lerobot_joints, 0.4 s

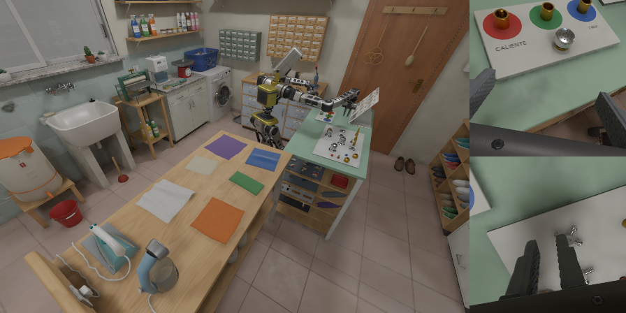R joints 74 79 -59 76 -97 104 -23, 400 -554 992, 0 0 -100, 31 -95 0, 20. L joints 83 5 -91 56 -50 55 116, 519 -142 952, -11 -77 -63, -99 14 0, 110. Torso joints 391. Base. Camera -1332 -1322 1797, 44 64 -63, 83 -56 1
{"right_j1.pos": 73.6, "right_j2.pos": 79.3, "right_j3.pos": -58.9, "right_j4.pos": 76.3, "right_j5.pos": -96.8, "right_j6.pos": 103.6, "right_j7.pos": -23.0, "right_grip.pos": 18, "left_j1.pos": 83.4, "left_j2.pos": 5.0, "left_j3.pos": -91.1, "left_j4.pos": 55.6, "left_j5.pos": -50.0, "left_j6.pos": 54.6, "left_j7.pos": 115.9, "left_grip.pos": 100, "t1.pos": 391.5, "forward.pos": 0.0, "left.pos": 0.0, "turn_left.pos": 0.0}

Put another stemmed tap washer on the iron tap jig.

{"right_j1.pos": 71.5, "right_j2.pos": 87.1, "right_j3.pos": -58.4, "right_j4.pos": 70.9, "right_j5.pos": -95.3, "right_j6.pos": 101.9, "right_j7.pos": -37.0, "right_grip.pos": 20, "left_j1.pos": 83.4, "left_j2.pos": 5.0, "left_j3.pos": -91.1, "left_j4.pos": 55.6, "left_j5.pos": -50.0, "left_j6.pos": 54.6, "left_j7.pos": 115.9, "left_grip.pos": 100, "t1.pos": 391.5, "forward.pos": 0.0, "left.pos": 0.0, "turn_left.pos": 0.0}
